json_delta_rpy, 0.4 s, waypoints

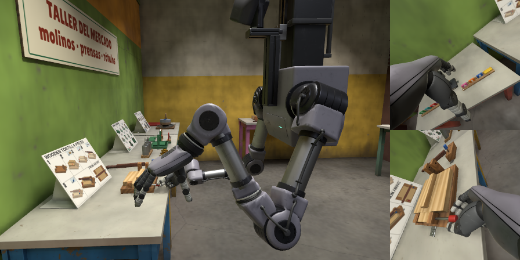R 564 -429 46, 90 21 -39, 3 -90 -43, 27, tips 15 26 124, 22 68 125, 5 68 125, -11 40 65, -27 38 59. L 464 308 302, 4 -1 -100, -100 0 -4, 96, tips 15 12 123, 26 -106 124, 5 -106 125, -16 -106 122, -40 -102 103. Base. Camera 409 881 566, -4 -99 -17, -100 4 -1

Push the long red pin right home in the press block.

{"right": {"position": {"x": -27.9, "y": 3.5, "z": -0.5}, "rotation": {"roll": -4.2, "pitch": 6.6, "yaw": 1.1}, "thumb": {"thumb_x": -0.1, "thumb_y": 0.4, "thumb_z": 0.0}, "index": {"index_x": 0.4, "index_y": 0.0, "index_z": 0.0}, "middle": {"middle_x": 0.0, "middle_y": 0.7, "middle_z": -0.6}, "ring": {"ring_x": 0.0, "ring_y": 0.0, "ring_z": 0.8}, "little": {"little_x": -0.3, "little_y": -0.1, "little_z": 0.1}}, "left": {"position": {"x": -0.3, "y": 0.0, "z": -0.1}, "rotation": {"roll": -0.1, "pitch": 0.1, "yaw": -0.1}, "thumb": {"thumb_x": -0.1, "thumb_y": -0.1, "thumb_z": 0.0}, "index": {"index_x": 0.0, "index_y": 0.2, "index_z": 0.1}, "middle": {"middle_x": 0.0, "middle_y": 0.2, "middle_z": 0.0}, "little": {"little_x": 0.0, "little_y": 0.1, "little_z": 0.1}}, "base": {"forward": 0.0, "left": -0.1, "turn_left": 0.0}}
